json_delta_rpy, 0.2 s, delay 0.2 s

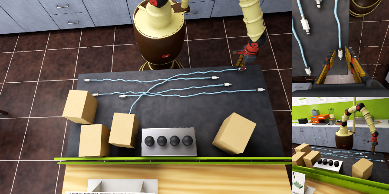R 442 447 40, 1 5 -100, -98 21 0, 36. Base. Camera 940 -188 1148, -38 -2 -93, 22 97 -11

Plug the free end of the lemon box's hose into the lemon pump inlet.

{"arm": {"position": {"x": -0.3, "y": -0.4, "z": -0.4}}}
